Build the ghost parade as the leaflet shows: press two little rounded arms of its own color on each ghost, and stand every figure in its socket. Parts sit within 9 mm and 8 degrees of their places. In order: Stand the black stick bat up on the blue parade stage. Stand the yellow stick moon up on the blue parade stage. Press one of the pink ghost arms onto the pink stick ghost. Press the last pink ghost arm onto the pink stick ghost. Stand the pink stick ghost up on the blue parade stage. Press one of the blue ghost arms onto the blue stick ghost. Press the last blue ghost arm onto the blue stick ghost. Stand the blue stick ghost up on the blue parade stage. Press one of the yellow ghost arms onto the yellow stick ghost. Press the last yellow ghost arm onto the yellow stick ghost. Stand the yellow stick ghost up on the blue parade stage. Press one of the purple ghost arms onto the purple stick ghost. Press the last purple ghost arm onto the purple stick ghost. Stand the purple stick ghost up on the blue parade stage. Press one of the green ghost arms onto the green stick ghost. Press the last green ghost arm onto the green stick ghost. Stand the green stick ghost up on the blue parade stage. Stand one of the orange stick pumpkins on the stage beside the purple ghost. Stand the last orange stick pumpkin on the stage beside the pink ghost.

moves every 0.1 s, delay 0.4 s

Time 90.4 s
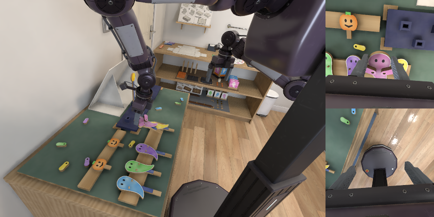C534 R583589457500600500594500533110e650565404 L484620397484599504524500597050e475497345

L490485510503500516500
L491486510503500516500
L492486509503500515500
L494487508503500515500
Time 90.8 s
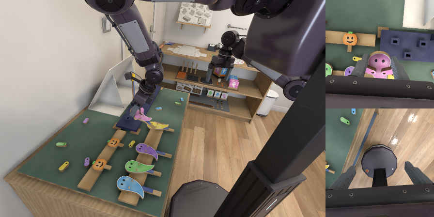C534 R583589457500600500594500533110e650565404 L478612402462592509524500597050e475496344

L495489508503500515500
L496491506503500513500e499505508
L498493505503500511500e498502509
L499494506502500509500e497501512
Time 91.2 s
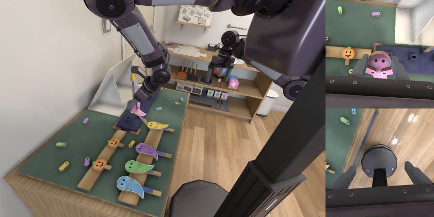C534 R583589458500600500594500533110e650565404 L474606406442580514524500597050e475499346

L499495504501500509500e496500520
L498494505502500510500
L496494505502500511500
L496494505502500513500
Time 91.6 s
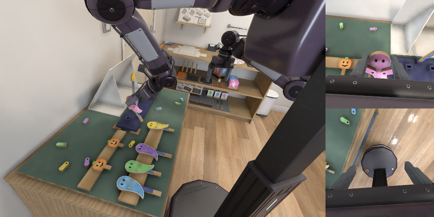C534 R583589457500600500594500533110e650565404 L472603409428567517523500597050e474501349

L497495505503500515500
L498497506503500515500e504512540
L498499507503500515500e506516536
L498501506503500515500
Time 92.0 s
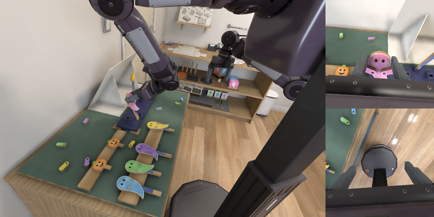C534 R583589457500600500594500533110e650564404 L471600412419555519523500597050e473501360

L498502506503500513500
L500503505502500510500
L501505502501500506500
L501504500
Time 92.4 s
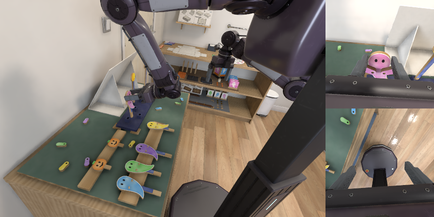C534 R583589457500600500594500533110e650565404 L469600415408534522524500597050e475506377

L501501500500500501500
hold
hold
hold
